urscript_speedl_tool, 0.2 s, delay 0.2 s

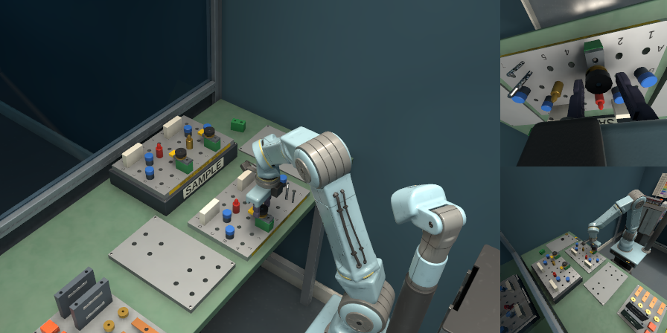R 86 1120 1127, 1 100 0, -57 1 -82, 44. Base. Camera 2070, 2 66 75, 100 -4 0

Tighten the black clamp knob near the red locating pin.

speedl(in_tool([-0.047, 0.007, -0.001, -0.02, 0.01, -2.20]), a=5)
rq_move(101)
set_base([0.000, 0.000, 0.00])
